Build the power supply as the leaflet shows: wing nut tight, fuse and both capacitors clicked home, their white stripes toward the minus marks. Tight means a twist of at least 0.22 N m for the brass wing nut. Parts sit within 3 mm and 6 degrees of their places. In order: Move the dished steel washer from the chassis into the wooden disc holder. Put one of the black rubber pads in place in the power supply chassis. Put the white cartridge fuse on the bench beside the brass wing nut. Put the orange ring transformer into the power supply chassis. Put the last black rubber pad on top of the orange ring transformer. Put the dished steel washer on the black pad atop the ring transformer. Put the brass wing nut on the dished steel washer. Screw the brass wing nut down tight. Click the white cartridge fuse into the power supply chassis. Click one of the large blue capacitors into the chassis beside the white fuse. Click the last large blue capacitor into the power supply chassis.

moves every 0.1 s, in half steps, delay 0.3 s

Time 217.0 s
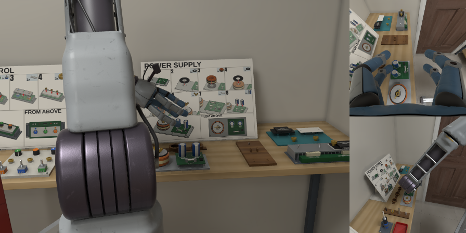C519 R498573475583556504505500400072t518456647i518544646m482544647r482456647e459466413

hold
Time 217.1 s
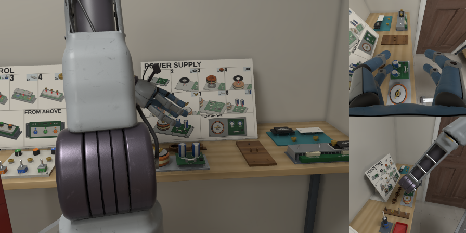C519 R498573475583556504505500400072t518456647i518544646m482544647r482456647e459467413

done
